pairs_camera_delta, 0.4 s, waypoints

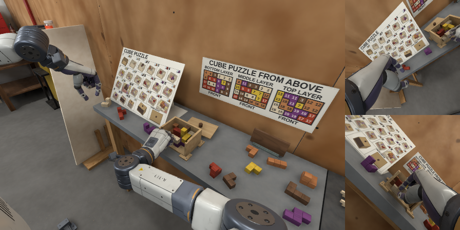R -21 105 669, 46 25 85, 24 -96 15, 0, tips 15 36 124, 16 56 125, 6 44 74, -10 40 66, -21 39 60. L -301 -75 639, 0 81 58, -65 44 -62, 14, tips 15 -26 125, 15 -68 125, 6 -43 74, -10 -40 66, -22 -39 59. Camera 516, 0 -81 -59

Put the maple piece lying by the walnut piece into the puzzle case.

R: position x=+21 y=-13 z=+17 rotation rx=-0.1 ry=+0.0 rz=+0.1 grip=+1 thumb thumb_x=+0 thumb_y=+0 thumb_z=+1 index index_x=+0 index_y=+1 index_z=+0 middle middle_x=+0 middle_y=+0 middle_z=+0 ring ring_x=+0 ring_y=+0 ring_z=+1 little little_x=+0 little_y=+0 little_z=+0 | L: position x=+0 y=+0 z=+0 thumb thumb_x=+0 thumb_y=+0 thumb_z=+0 index index_x=+0 index_y=+0 index_z=+0 middle middle_x=+0 middle_y=+0 middle_z=+0 ring ring_x=+0 ring_y=+0 ring_z=+0 little little_x=+1 little_y=+0 little_z=-1
